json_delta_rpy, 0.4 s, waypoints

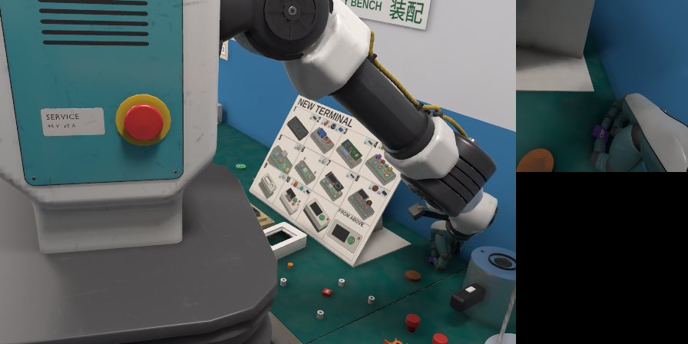R 288 -679 -5, 0 0 -100, 93 -36 0, 6, tips 18 31 106, 18 60 107, 7 44 73, -10 40 65, -21 39 59. Base. Camera -532 -32 625, 88 -24 -41, -24 -97 5

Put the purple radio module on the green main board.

{"arm": {"position": {"x": -5.1, "y": 10.7, "z": 29.6}, "grip": 0.00, "thumb": {"thumb_x": 0.1, "thumb_y": 5.7, "thumb_z": -2.1}, "index": {"index_x": 0.9, "index_y": -6.6, "index_z": -2.9}, "middle": {"middle_x": 0.0, "middle_y": 0.0, "middle_z": -4.3}, "ring": {"ring_x": 0.1, "ring_y": -0.4, "ring_z": -4.2}, "little": {"little_x": 1.0, "little_y": 1.0, "little_z": -4.2}}, "base": {"forward": -0.2, "left": 0.0, "turn_left": 0.0}}
